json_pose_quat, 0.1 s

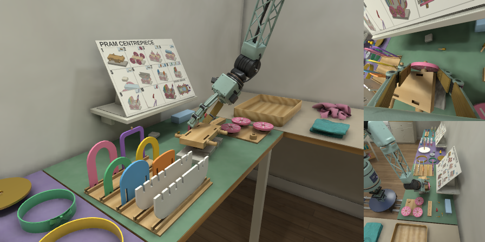R 853 -111 80, 37 56 -74, 14 -82 -55, 95. Base. Camera 302 731 462, 57 -75 -34, -80 -61 0
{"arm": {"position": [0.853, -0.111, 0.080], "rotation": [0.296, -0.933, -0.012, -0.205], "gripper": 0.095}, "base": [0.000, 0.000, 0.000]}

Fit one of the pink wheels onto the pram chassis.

{"arm": {"rotation": [0.296, -0.933, -0.013, -0.204], "gripper": 0.109}}
